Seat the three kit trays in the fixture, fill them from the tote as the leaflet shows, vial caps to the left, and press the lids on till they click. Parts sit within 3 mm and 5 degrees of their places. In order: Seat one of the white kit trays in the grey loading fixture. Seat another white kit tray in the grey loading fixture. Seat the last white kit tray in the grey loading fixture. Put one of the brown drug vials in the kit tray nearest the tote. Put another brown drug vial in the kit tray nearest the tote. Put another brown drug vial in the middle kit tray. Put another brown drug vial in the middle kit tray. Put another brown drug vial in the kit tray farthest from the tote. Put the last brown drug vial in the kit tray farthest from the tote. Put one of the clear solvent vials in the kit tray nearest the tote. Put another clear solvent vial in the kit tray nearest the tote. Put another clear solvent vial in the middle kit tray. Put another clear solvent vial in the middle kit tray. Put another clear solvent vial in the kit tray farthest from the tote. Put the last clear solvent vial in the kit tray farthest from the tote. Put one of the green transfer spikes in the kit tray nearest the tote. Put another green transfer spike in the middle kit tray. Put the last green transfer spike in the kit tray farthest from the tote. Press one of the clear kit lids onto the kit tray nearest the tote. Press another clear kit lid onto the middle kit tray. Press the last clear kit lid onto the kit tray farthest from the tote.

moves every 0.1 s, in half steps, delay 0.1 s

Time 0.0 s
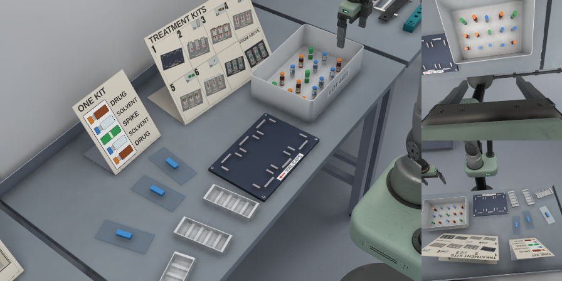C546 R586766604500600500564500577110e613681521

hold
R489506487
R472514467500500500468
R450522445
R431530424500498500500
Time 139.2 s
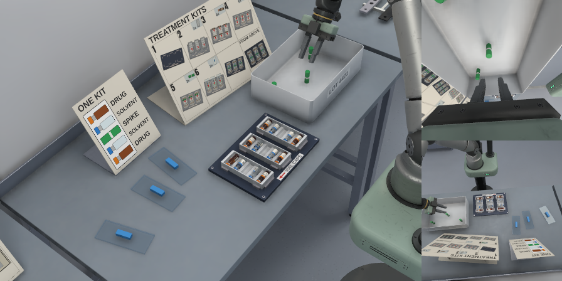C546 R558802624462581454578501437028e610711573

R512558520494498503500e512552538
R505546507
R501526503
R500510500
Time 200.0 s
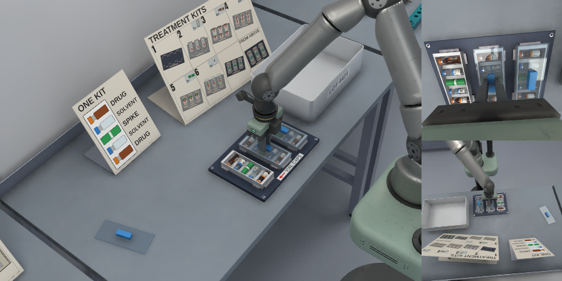C546 R520820547500600500562500579015e587701554

R502502501
hold
hold
R502502501500500500521
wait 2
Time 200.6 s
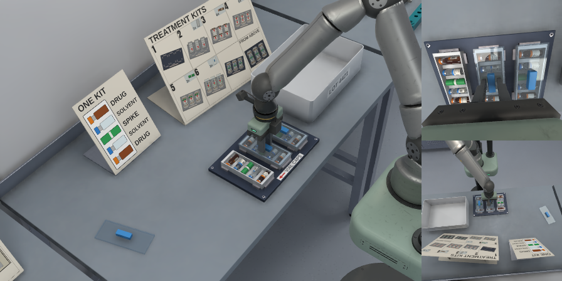C546 R520820547500600500562501579036e588701554

hold
R496486498
R491464495
R470452480502500501500e501490485
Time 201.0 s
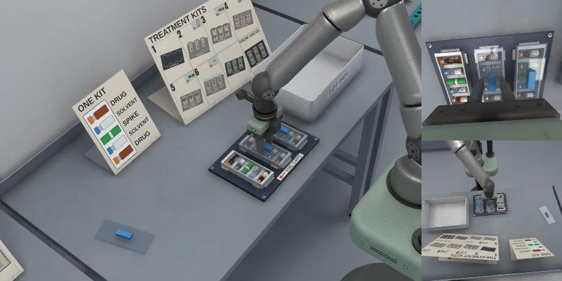C546 R520817546500600500562500579036e588700553

R438456459504498502500e474500484
R411468441504496505500e448510480
R402480433507492508500e435516473
R397488429508490511500e430522470
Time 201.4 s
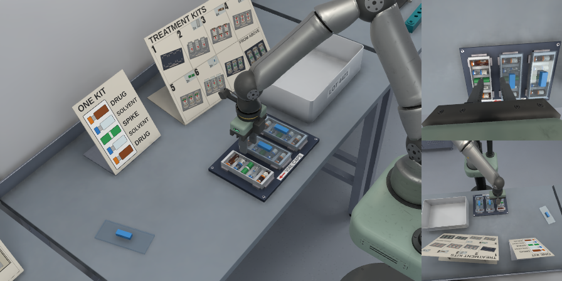C546 R505809537497600503560500580036e583700550

R396494428507490513500e427526467
R396498428509490514500e427528462
R396498428509490514500e428532460
R395498430508490515500e430536457
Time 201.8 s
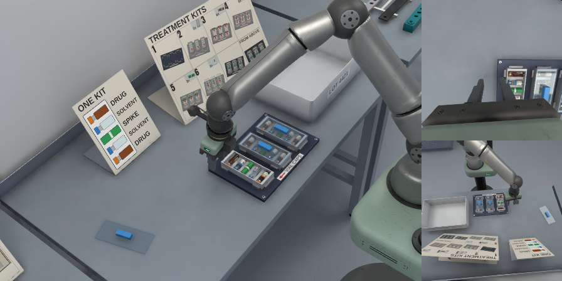C546 R482807520488599508553499585036e567706542

R395500430508488515500e432540453
R396500430508488515500e434544450
R395498430508488515500e436548444
R395500430508490515500e438552441
